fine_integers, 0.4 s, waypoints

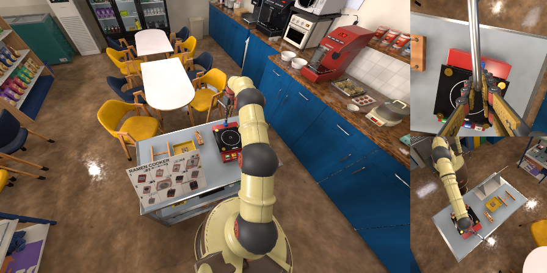R 767 -267 210, -1 0 -100, 21 -98 0, 11. Base. Head -19 53. Camera 52 164 1015, 57 -20 -80, -33 -95 0
76704,-26744,20998,-31199,-3354,75,1053,0,0,0,-3318,9230

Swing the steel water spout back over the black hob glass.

76891,-26743,20991,-28325,-13556,11,0,-1,-7,-1,-3315,9231
